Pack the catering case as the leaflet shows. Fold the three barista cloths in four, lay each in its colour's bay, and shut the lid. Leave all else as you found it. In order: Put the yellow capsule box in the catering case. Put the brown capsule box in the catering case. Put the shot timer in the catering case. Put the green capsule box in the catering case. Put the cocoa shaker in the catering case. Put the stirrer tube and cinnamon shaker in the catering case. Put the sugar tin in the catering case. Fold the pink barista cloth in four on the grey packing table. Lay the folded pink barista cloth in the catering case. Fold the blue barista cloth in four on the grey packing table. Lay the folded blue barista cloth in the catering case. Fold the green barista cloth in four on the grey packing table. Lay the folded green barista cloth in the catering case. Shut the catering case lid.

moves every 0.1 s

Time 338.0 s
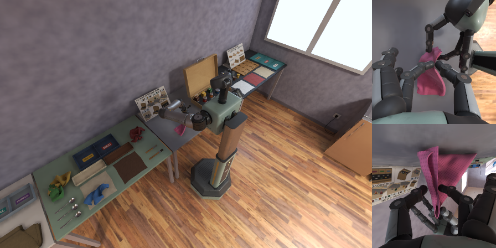C549 R511878595406531484517500401020t500478644i523600631m500515644r477597634e629799616 L505861592528593525567500426000t500511645i523422645m500494644r477423645e452767512

Rt500502501
Rt500504499i500499501m500494498r500503497
Rt500501500i500499500m500499500r500503498
Rt500501500m500501500r500503497
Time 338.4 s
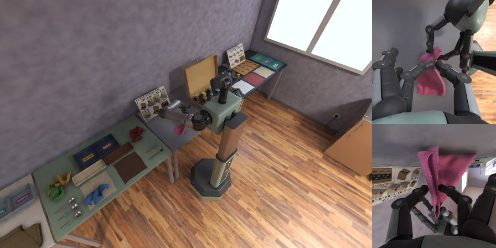C549 R511878595406531484517500401017t500480644i523602630m500515645r477600632e629799616 L505861592528593525567500426000t500511645i523422645m500494644r477423645e452767512

Ri500501499m500501502r500503497
Rt500504501m500497501
hold
Rt500504501
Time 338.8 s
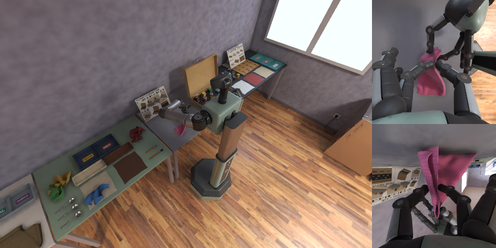C549 R511878595406531484517500401015t500482645i523603629m500515647r477603629e629799616 L505861592528593525567500426000t500511645i523422645m500494644r477423645e452767512

Rt500502499i500499501m500495498r500500501
Rt500507497i500496504m500488495r500496504
Rt500503500i500500501m500498500r500499500
Rt500504500m500498501
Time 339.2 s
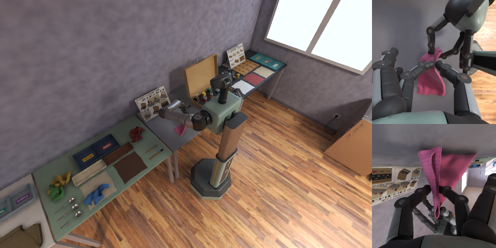C549 R511878595406531484517500401002t500487644i523601630m500506644r477601631e629799616 L505861592528593525567500426000t500511645i523422645m500494644r477423645e452767512

Rm500500502
Rt500504500m500497501
Rt500504500m500496500
Rt500504500m500496500
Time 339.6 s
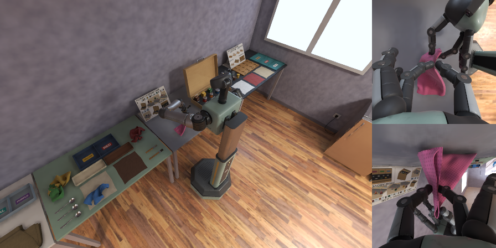C549 R511878595406531484517500401001t500489645i523601630m500507647r477598633e629799616 L505861592528593525567500426000t500511645i523422645m500494644r477423645e452767512

Rt500505500m500495500
Rm500494500
Rt500506499m500493499
Rt500508497m500488495r500504496
Rt500517492i500498502m500476486r500501499
Rt500524487i500495504m500466478r500498502
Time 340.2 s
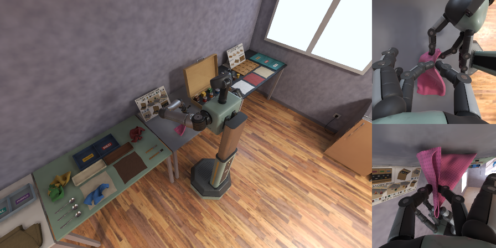C549 R511878595406531484517500401000t500489646i523600631m500506648r477597634e629799616 L505861592528593525567500426000t500511645i523422645m500494644r477423645e452767512

Rt500525487i500492506m500465477r500495504
Ri500493506r500495504
Ri500494505r500495504
Rt500524487i500493504r500496503
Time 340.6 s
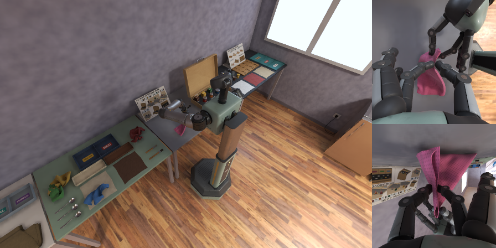C549 R511878595406531484517500401000t500490646i523593637m500506648r477592638e629799616 L505861592528593525567500426000t500511645i523422645m500494644r477423645e452767512

Rr500497502
Ri500497502
hold
Rr500499501
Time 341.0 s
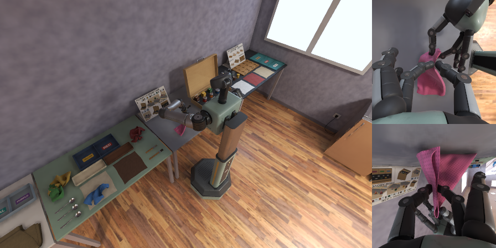C549 R511878595406531484517500401000t500490646i523586642m500506648r477589640e629799616 L505861592528593525567500426000t500511645i523422645m500494644r477423645e452767512

Rr500498501
Rr500499501
Lt500492497i500497499m500508497r500496499
Lt500496498i500488494m500503499r500486493
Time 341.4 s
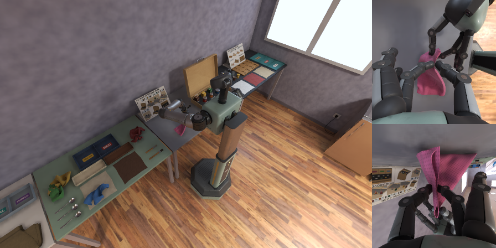C549 R511878595406531484517500401000t500490646i523586642m500506648r477586642e629799616 L505861592528593525567500426000t500511645i523421645m500494645r477421644e452767512

Rr500503498 Lt500503500i500481489m500494502r500482490
Lt500505500i500482488m500492502r500480487
Lt500506500i500485489m500490502r500486489
Lt500504501m500494501r500493494
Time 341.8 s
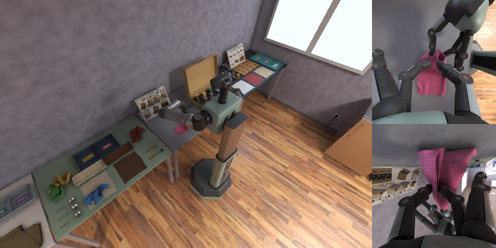C549 R511878595406531484517500401000t500490646i523587642m500506648r477587641e629799616 L505861592528593525567500426012t500515645i523400632m500486647r477401633e452767512

Lm500498500r500496496
Lt500501500r500497498
Lt500504500m500497500
Lm500496500r500496496
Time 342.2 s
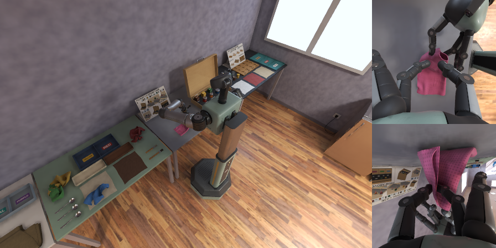C549 R511878595406531484517500401000t500490646i523587642m500506648r477587641e629799616 L505861592528593525567500426016t500518645i523398629m500484647r477400631e452767512

hold
Lt500502500r500498498
hold
hold
Lt500504500m500497500
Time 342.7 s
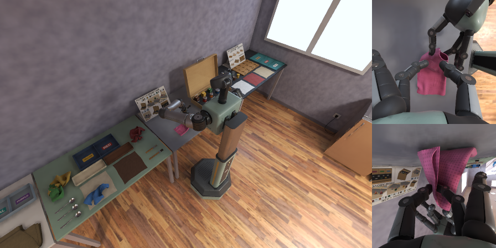C549 R511878595406531484517500401000t500490646i523587642m500506648r477587641e629799616 L505861592528593525567500426022t500520645i523398629m500481647r477397629e452767512

Lt500505500m500495500
hold
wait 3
Lt500503500m500497500
hold
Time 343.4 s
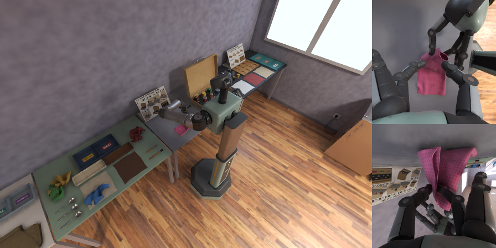C549 R511878595406531484517500401000t500490646i523587642m500506648r477587641e629799616 L505861592528593525567500426032t500525645i523398629m500476647r477397629e452767512

Lt500503500
Lt500501500m500501500
Lt500502500m500498500
hold
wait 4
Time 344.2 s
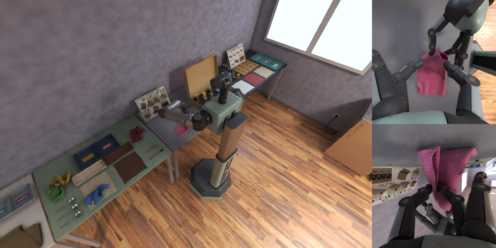C549 R511878595406531484517500401000t500490646i523587642m500506648r477587641e629799616 L505861592528593525567500426039t500529645i523398629m500472647r477397629e452767512

R501495501501499498500 L497493495500502500500
R502491502501499495500 L492486491499505500500e495487497
R501486503502498493500 L488480488499508501500e493481495
R499484502502497491500 L486477486499509501500e492480492
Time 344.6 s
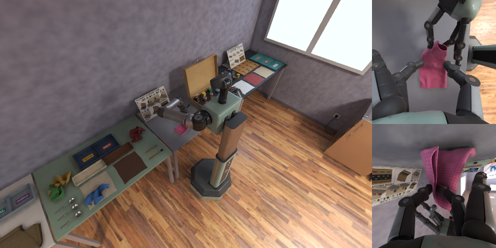C549 R512874596409538482520501402000t500490646i523587642m500506648r477587641e631794619 L502855588529593522560500420040t500529645i523398629m500472647r477397629e450762510

R498484501503497490500 L485477485499510501500
R498486499503496490500 L485479485499511501500
R498486498503496491500 L486481485500512502500
R498487499503496491500 L486483487501513503500t500501500
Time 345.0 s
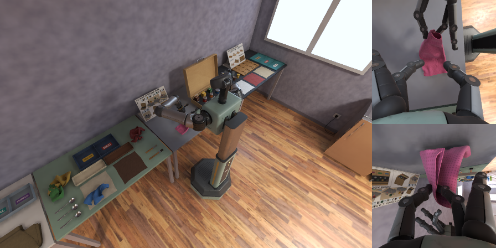C549 R511869596417552480525502403000t500490646i523587642m500506648r477587641e631786624 L495846582530594517546501411040t500529645i523398629m500472647r477397629e447754505

R498488499503496490500 L487486487501514504500
R498488499503496490500 L488489488501515504500m500499500
R498487498503496491500 L490491488501515503500
R497487498503496491500 L490492488501515503500
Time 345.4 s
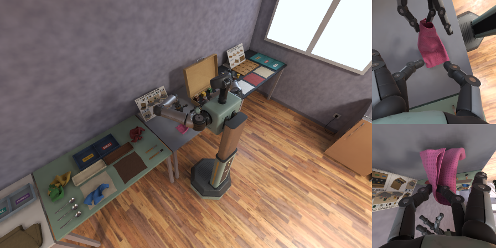C549 R510864596426564478531503405000t500490646i523587642m500506648r477587641e628779628 L490842577528595512525505403041t500530645i523398629m500471647r477397629e445749502

R497486499503496490500e483482509 L489491487502515504500e499485496
R497486499503496490500e482481509 L489490487502515504500t500501500m500499500
R497486498504496491500 L488489487502515503500
R498486497503496491500 L489490486501515503500
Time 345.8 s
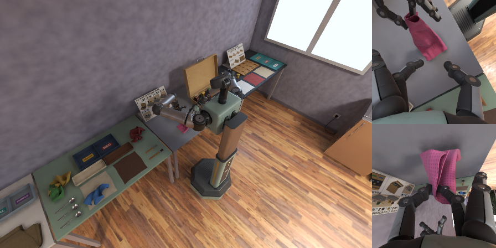C549 R509858596437574477537503407000t500490646i523587642m500506648r477587641e621772631 L485838571525596509502509400042t500530645i523398629m500471647r477397629e444743499

R498486498503497490500 L489491487502514504500
R497487498503497490500 L489492487502515504500t500501500m500499500
R497488499503496490500 L489492487501515504500
R498487499503496490500 L489492487501515504500
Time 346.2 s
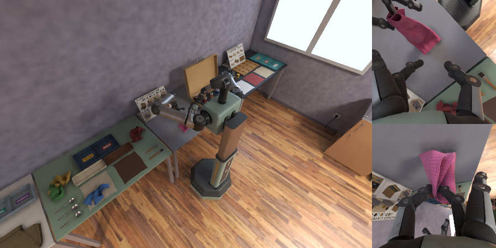C549 R508853596450584478542501409000t500490646i523587642m500506648r477587641e613765633 L480835566521598506479510403043t500531645i523398629m500470647r477397629e443738496

R498486499504496491500 L488492487502515503500
R498485500504496491500 L488492487502515503500t500501500
R500484501504497490500 L489491487502514504500
R501483503504497490500 L491491487502514504500e500488493
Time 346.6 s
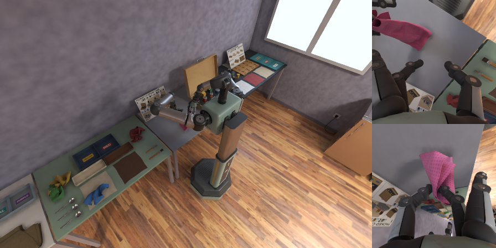C549 R508847596463591481547501412000t500490646i523587642m500506648r477587641e603758633 L475831561517598505457512411044t500532645i523398629m500470647r477397629e443734491

R501482504505497491500 L491491487501515504500
R501481504505497492500 L490490487501515504500t500501500m500499500
R502479505505497492500 L490490487502515504500
R502478506506496491500 L490491487502515504500
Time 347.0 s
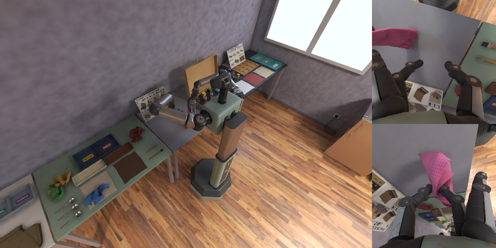C549 R509839599475596487551501414000t500490646i523587642m500506648r477587641e595749632 L470827555512599504437511423045t500532645i523398629m500469647r477397629e442730486

R501479505506497491500 L491492487501514503500
R500479505506497491500e475477492 L491491488501515503500t500501500m500499500
R501479506505497491500e477476491 L491491488502515504500
R502478506505497492500e478473489 L490490487502514504500
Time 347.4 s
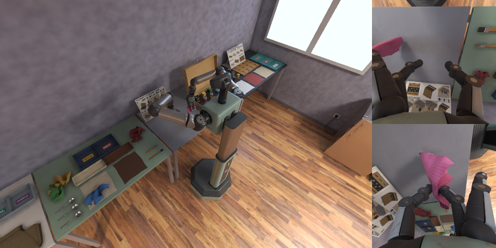C549 R509830602489599494555501417000t500490646i523587642m500506648r477587641e586739629 L465824550508600504421509440046t500533645i523398629m500469647r477397629e442727480

R503479505506497492500e478469487 L490490486502514504500
R503478504506497492500e478467484 L490490487502515504500t500501500m500499500
R504479505505497491500e479468482 L489491487501515503500e501493487
R503480506505497491500e479469481 L489491487501515503500
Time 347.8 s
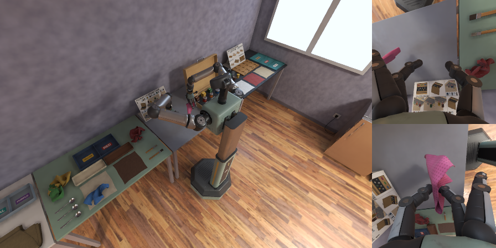C549 R510821605501600502559501419000t500490646i523587642m500506648r477587641e578725623 L460820544504600505409506460048t500533645i523398629m500468647r477397629e442724473

R502481506506497492500e479471479 L491491488502515504500
R502481506506496492500e479473477 L492492488502514504500t500501500m500499500
R502482505505497492500e481475476 L492492489501512504500
R502484505504498493500e484479478 L493492491501511503500
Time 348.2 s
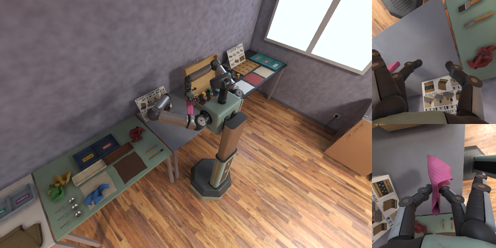C549 R511813608512599511563500422000t500490646i523587642m500506648r477587641e570712613 L456817539499600508402501479049t500534645i523398629m500467647r477397629e443722466

R503489504503498496500e489487485 L496495494501508502500
R503493503502499497500 L498497496500505501500
R502496502 L500498498500503501500
R502499501
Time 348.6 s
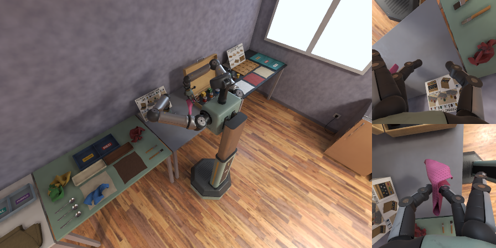C549 R511810609516598513564500423000t500490646i523587642m500506648r477587641e567708609 L454816538499600509401500486049t500534645i523398629m500467647r477397629e443722463

hold
hold
hold
hold
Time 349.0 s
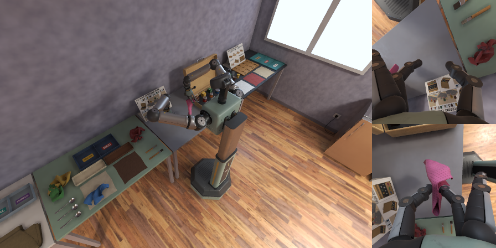C549 R511810609516598513564500423000t500490646i523587642m500506648r477587641e567708609 L454816538499600509401500486049t500534645i523398629m500467647r477397629e443722462

R503500500 L502499500
R503500501 L503499501
hold
hold
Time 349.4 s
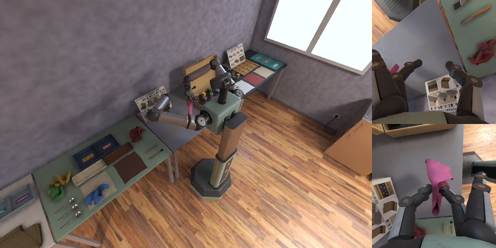C549 R511811609516598513564500423000t500490646i523587642m500506648r477587641e567708609 L455816538499600508401500486049t500534645i523398629m500467647r477397629e443722463

hold
hold
hold
hold
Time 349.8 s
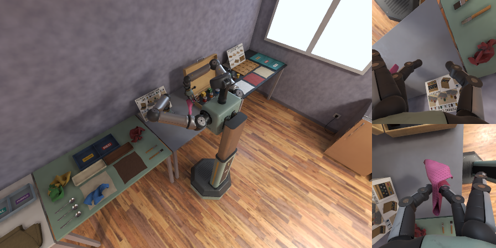C549 R511811609516598513564500423000t500490646i523587642m500506648r477587641e567708609 L455816538499600508401500486049t500534645i523398629m500467647r477397629e443722463

hold
hold
hold
hold
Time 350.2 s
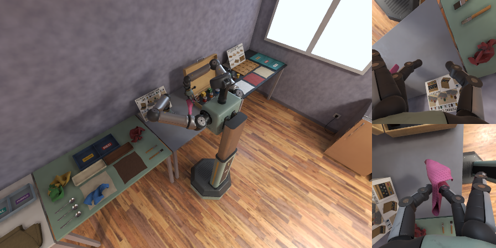C549 R511811609516598513564500423000t500490646i523587642m500506648r477587641e567708609 L455816538499600508401500486049t500534645i523398629m500467647r477397629e443722463

hold
hold
hold
hold
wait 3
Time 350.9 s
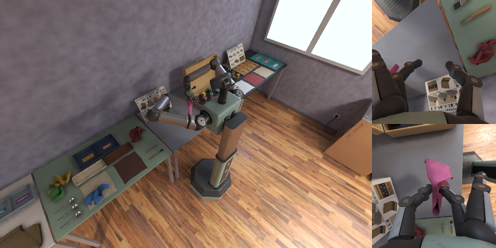C549 R511811609516598513564500423000t500490646i523587642m500506648r477587641e567708609 L455816538499600508401500486049t500534645i523398629m500467647r477397629e443722463

hold
hold
hold
hold
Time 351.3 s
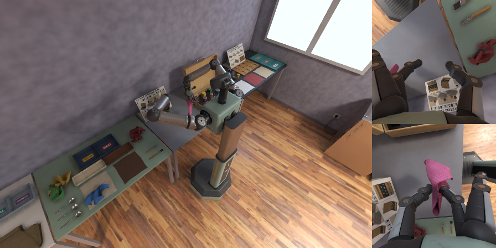C549 R511811609516598513564500423000t500490646i523587642m500506648r477587641e567708609 L455816538499600508401500486049t500534645i523398629m500467647r477397629e443722463

hold
hold
B500496500
B500489500
B500481500
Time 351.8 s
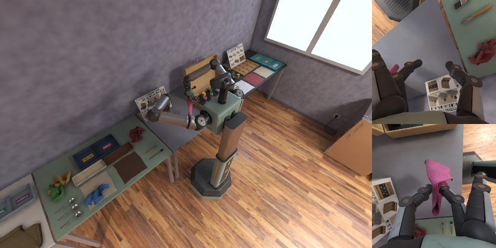C549 R512811610516598513564500423000t500490646i523587642m500506648r477587641e569708610 L456816539499600509401500486049t500534645i523398629m500467647r477397629e444722464

B499473500
B499465500
B499458501
B499453501
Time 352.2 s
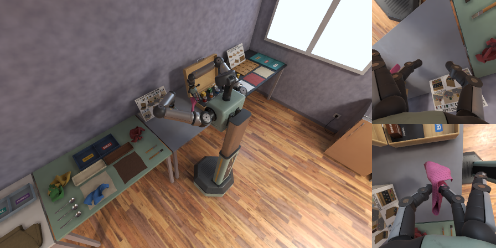C549 R524811620516598513564500423000t500490646i523587642m500506648r477587641e580708620 L467816549499600508401500486049t500534645i523398629m500467647r477397629e455721474

B499447501
B499441500
B498437500
B498434501
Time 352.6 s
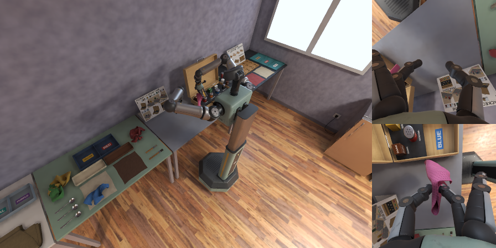C549 R543811636516598513564500423000t500490646i523587642m500506648r477587641e599708637 L486816565499600509401500486049t500534645i523398629m500467647r477397629e475722490

B499432501
R502499499 B499430501
B498430500
L501499500 B498431500
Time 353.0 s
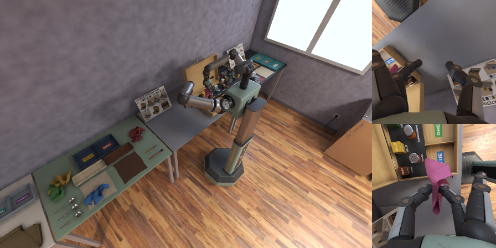C549 R566811656516598513564500423000t500490646i523587642m500506648r477587641e621708656 L509816585498600508401500486049t500534645i523398629m500467647r477397629e498722509

B499431501
B499434501
B498438500
B498442500
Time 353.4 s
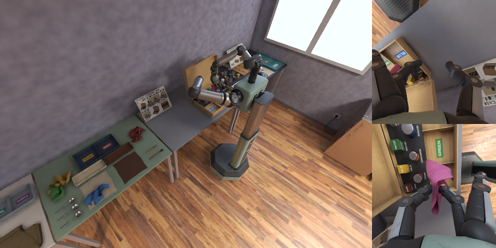C549 R588811675516598513564500424000t500490646i523587642m500506648r477587641e643708676 L531816604498600508401500486049t500534645i523398629m500467647r477397629e520722528

B499448501
B499453501
B499460501
B500468500
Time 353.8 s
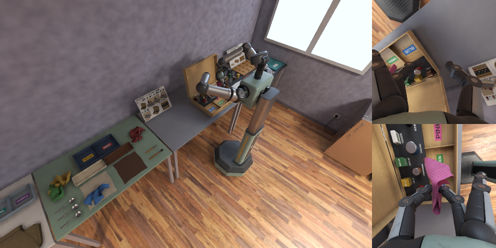C549 R603811689516598513565500424000t500490646i523587642m500506648r477587641e658708689 L547816617498600508401499485049t500534645i523398629m500467647r477397629e535722542

B500475500
B500483500
B500491500
hold
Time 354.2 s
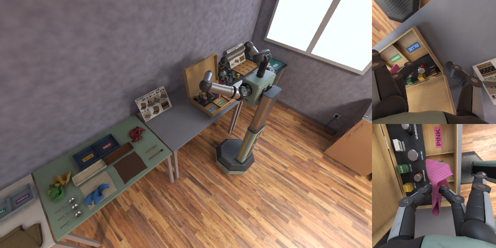C549 R609811695516598513565500424000t500490646i523587642m500506648r477587641e664708695 L553816623498600508401499485049t500534645i523398629m500467647r477397629e541722547

hold
hold
hold
hold
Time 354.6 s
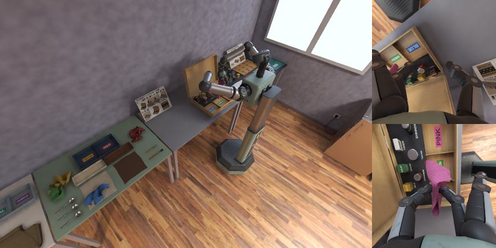C549 R608811694516598513565500424000t500490646i523587642m500506648r477587641e664708695 L552816622499600509401500485049t500534645i523398629m500467647r477397629e541722547

hold
hold
hold
R505500503500501500500
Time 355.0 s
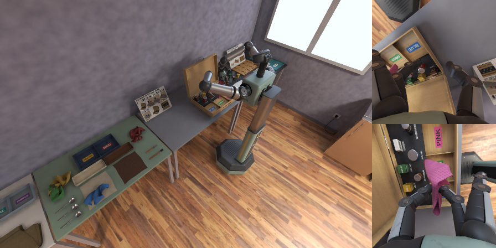C549 R609811694516598513565500424000t500490646i523587642m500506648r477587641e664708695 L553816623498600508401500485049t500534645i523398629m500467647r477397629e541722547

R511502508500502500500
R517504514500503500500
R521505518500504500500
R524505520500504500500
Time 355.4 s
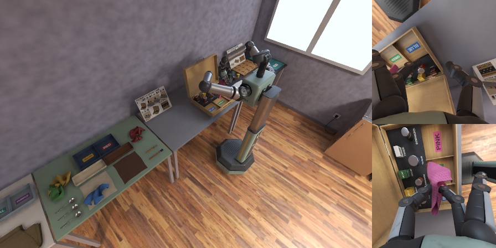C549 R615812700517598513561500421000t500490646i523587642m500506648r477587641e669709699 L552816622499600509401500485049t500534645i523398629m500467647r477397629e541722547

R523505519500504500500
R522504519500504500500
R523504519500504500500
R524505520500505500500
